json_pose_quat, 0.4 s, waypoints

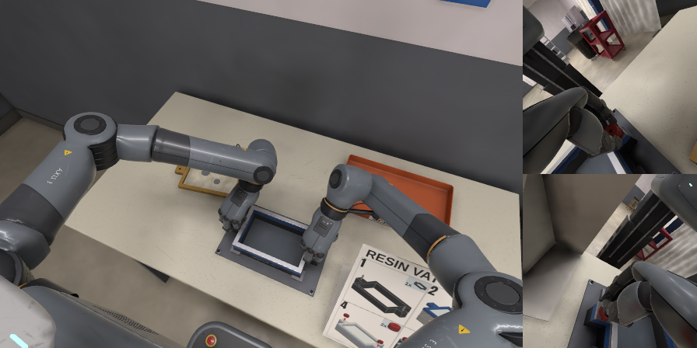R 436 -180 947, -1 -1 -100, -96 26 0, 0, tips 20 45 120, 24 56 125, 6 62 127, -13 41 60. L 444 65 941, 0 0 -100, 96 -28 0, 19, tips 17 -28 125, 25 -64 125, 6 -63 125, -13 -40 67. Base. Camera 156 -163 1699, 50 24 -83, 39 -92 -3
{"right": {"position": [0.436, -0.180, 0.947], "rotation": [0.004, 0.607, -0.795, 0.001], "gripper": 0.000, "thumb": [0.020, 0.045, 0.120], "index": [0.024, 0.056, 0.125], "middle": [0.006, 0.062, 0.127], "ring": [-0.013, 0.041, 0.060]}, "left": {"position": [0.444, 0.065, 0.941], "rotation": [0.000, 0.799, 0.601, 0.003], "gripper": 0.019, "thumb": [0.017, -0.028, 0.125], "index": [0.025, -0.064, 0.125], "middle": [0.006, -0.063, 0.125], "ring": [-0.013, -0.040, 0.067]}, "base": [0.000, 0.000, 0.000]}

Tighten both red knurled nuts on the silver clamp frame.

{"right": {"position": [0.441, -0.177, 0.940], "rotation": [0.001, 0.606, -0.796, 0.001], "gripper": 0.047, "thumb": [0.016, 0.013, 0.124], "index": [0.027, 0.078, 0.125], "middle": [0.006, 0.078, 0.124], "ring": [-0.013, 0.040, 0.066]}, "left": {"position": [0.447, 0.066, 0.940], "rotation": [0.000, 0.800, 0.601, 0.002], "gripper": 0.048, "thumb": [0.016, -0.015, 0.122], "index": [0.026, -0.080, 0.124], "middle": [0.006, -0.081, 0.124], "ring": [-0.013, -0.040, 0.066]}}
